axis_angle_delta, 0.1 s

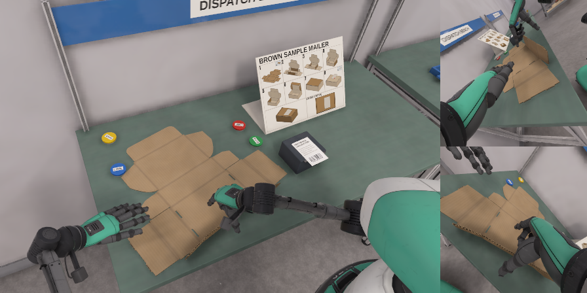R 434 40 981, 0 0 -100, 99 15 0, 73, tips 15 -13 123, 18 103 125, 5 48 98, -10 39 83, -21 36 68. L 524 317 957, 3 -27 -96, -17 95 -27, 28, tips 55 -104 75, 26 -141 100, 4 -153 102, -18 -145 97, -39 -121 88. Base. Camera 53 371 1834, 53 -41 -74, -55 -83 7

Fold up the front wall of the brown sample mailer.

right position: 0.0 0.0 0.0; gripper: 9.6; thumb: 0.0 0.0 0.1; index: 0.3 0.3 -0.1; middle: -0.1 5.8 2.7; ring: -0.3 6.6 3.9; little: -0.7 5.7 3.9
left position: 0.0 0.0 0.0; gripper: 2.7; thumb: 0.0 0.1 0.0; index: 0.0 0.1 0.0; middle: 0.0 0.0 0.0; ring: 0.0 0.1 0.0; little: -0.1 -0.2 -0.3
